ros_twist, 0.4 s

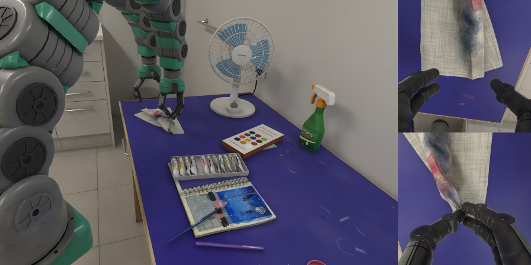R 644 -26 66, 0 0 -100, 87 -50 0, 0, tips 0 -7 146, 12 4 147, -12 4 146. L 701 147 65, 1 -1 -100, -89 46 -1, 73, tips 0 46 145, 12 -44 147, -12 -44 147. Camera -11 -615 498, 71 50 -50, 60 -80 7

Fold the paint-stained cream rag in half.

right_twist: {linear: {x: 0.000, y: 0.000, z: 0.000}, angular: {x: 0.00, y: 0.00, z: 0.00}}
right_gripper: {position: 0.000}
right_thumb: {thumb_x: 0.000, thumb_y: 0.000, thumb_z: 0.000}
right_index: {index_x: 0.000, index_y: 0.000, index_z: 0.000}
right_middle: {middle_x: 0.000, middle_y: 0.000, middle_z: 0.000}
left_twist: {linear: {x: -0.030, y: -0.022, z: -0.052}, angular: {x: 0.00, y: 0.00, z: 0.23}}
left_gripper: {position: 0.071}
left_thumb: {thumb_x: 0.000, thumb_y: -0.004, thumb_z: -0.002}
left_index: {index_x: 0.000, index_y: 0.003, index_z: 0.000}
left_middle: {middle_x: 0.000, middle_y: 0.003, middle_z: 0.000}
